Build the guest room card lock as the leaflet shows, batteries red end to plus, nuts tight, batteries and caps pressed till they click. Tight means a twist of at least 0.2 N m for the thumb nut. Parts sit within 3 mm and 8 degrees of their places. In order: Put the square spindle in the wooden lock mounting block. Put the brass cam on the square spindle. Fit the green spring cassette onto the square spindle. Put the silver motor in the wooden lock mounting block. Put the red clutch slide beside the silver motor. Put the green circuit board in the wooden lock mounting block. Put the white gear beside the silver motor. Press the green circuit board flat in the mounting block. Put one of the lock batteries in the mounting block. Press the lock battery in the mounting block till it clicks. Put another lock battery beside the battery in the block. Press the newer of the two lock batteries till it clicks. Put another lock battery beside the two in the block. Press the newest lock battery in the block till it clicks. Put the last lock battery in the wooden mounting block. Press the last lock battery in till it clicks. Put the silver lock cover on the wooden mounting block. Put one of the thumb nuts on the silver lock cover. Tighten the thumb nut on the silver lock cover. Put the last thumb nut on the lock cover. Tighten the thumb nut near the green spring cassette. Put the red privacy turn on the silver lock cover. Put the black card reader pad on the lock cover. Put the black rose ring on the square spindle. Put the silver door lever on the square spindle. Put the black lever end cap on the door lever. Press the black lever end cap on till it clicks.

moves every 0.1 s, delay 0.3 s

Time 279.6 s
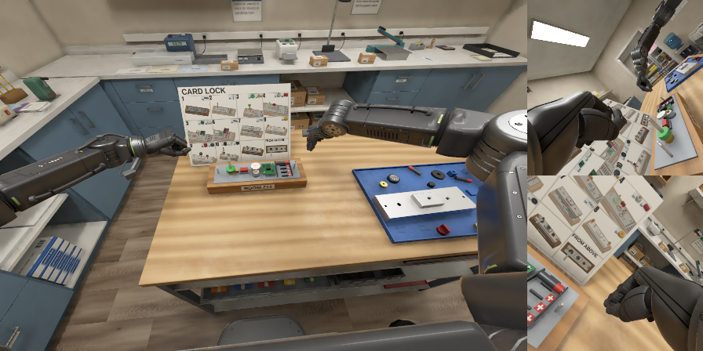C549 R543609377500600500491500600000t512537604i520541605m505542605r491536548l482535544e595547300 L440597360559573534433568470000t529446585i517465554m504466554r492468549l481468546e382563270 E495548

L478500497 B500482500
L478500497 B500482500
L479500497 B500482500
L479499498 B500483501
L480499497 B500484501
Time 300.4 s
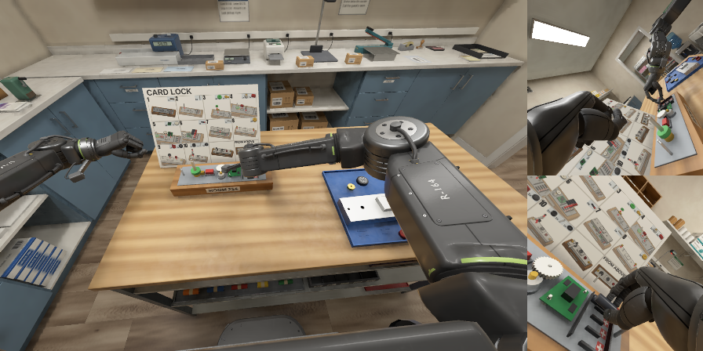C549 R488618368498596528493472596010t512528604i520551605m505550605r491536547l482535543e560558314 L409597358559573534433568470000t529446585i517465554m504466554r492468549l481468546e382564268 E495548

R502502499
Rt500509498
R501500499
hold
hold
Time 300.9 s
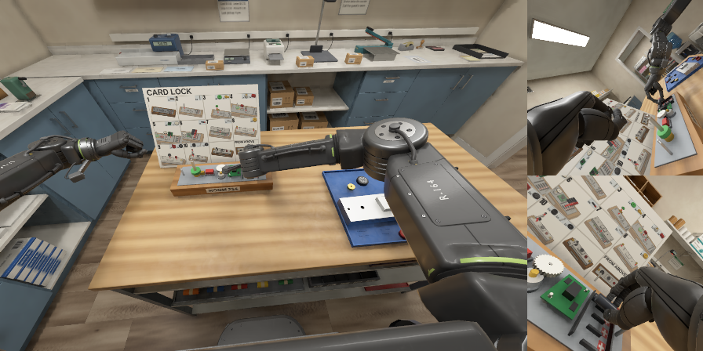C549 R488619368498596528493472596010t512528604i520551605m505550605r491536547l482535543e560558314 L409597358559573534433568470000t529446585i517465554m504466554r492468549l481468546e382564268 E495548

hold
R501500499500499500500
R501501499500498501500
R501503500500497501500
R502504500
R502504500500498501500
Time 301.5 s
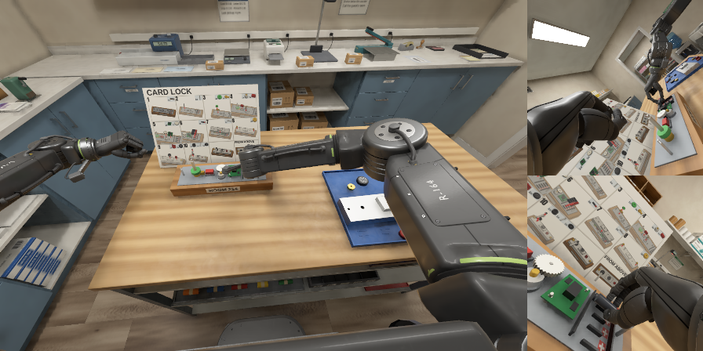C549 R488620368498596528492472596010t512528605i520551605m505550605r491536547l482535543e560559314 L409597358559573534433568470000t529446585i517465554m504466554r492468549l481468546e382564268 E495548

R501503500
R500503499
hold
R501502498
R501502498
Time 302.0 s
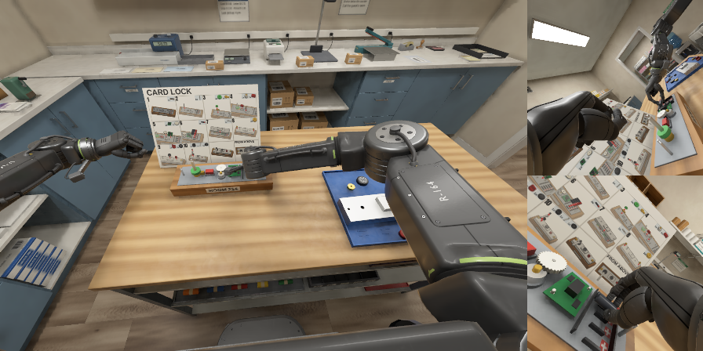C549 R488621368496596527490472596010t512528605i520551605m505550605r491536547l482535543e561560313 L409597358559573534433568470000t529446585i517465554m504466554r492468549l481468546e382564268 E495548

hold
R501502499
hold
hold
hold
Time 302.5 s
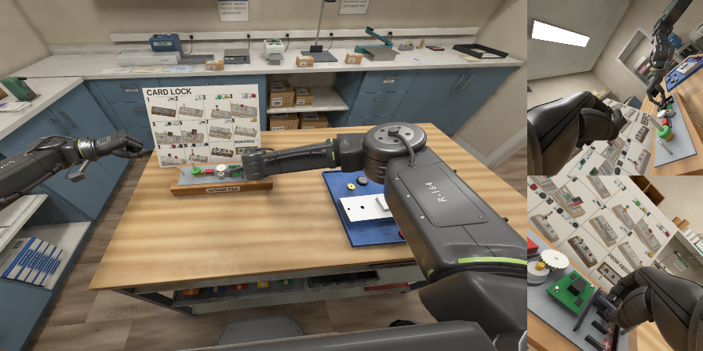C549 R488623368495596527490472596010t512528605i520551605m505550605r491536547l482535543e561560313 L409597358559573534433568470000t529446585i517465554m504466554r492468549l481468546e382564268 E495548

Rt500505498i500498499m500497499
Rt501500500i500499500m500499500
Rt500499500i500501500m500501500
Rt500498500i500502500m500502500
Rt500498500i500503500m500502500
Rt500497500i500504500m500503500
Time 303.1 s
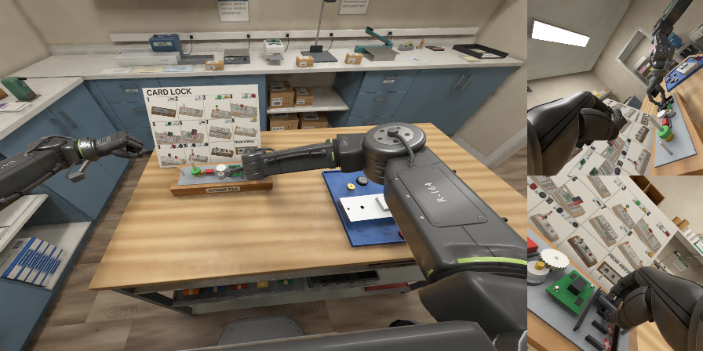C549 R488623368495596527490472596011t512528604i520551605m505551605r491536547l482535543e561561314 L409597358559573534433568470000t529446585i517465554m504466554r492468549l481468546e382564268 E495548

Rt500496500i500504500
Ri500505501m500501500
Rt500499500
hold
Ri501505501
hold
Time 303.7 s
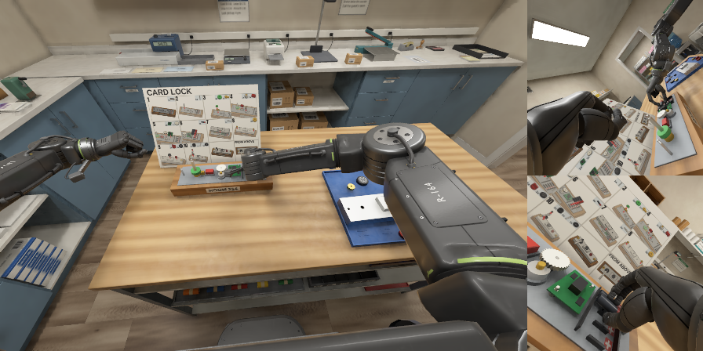C549 R488623368495596527490472596018t512523604i520554604m505554605r491536547l482535543e561561314 L409597358559573534433568470000t529446585i517465554m504466554r492468549l481468546e382564268 E495548

hold
R501498499
R501497499
R501495500e497495501
R501495500t501500500i500497500r500500503l500499501
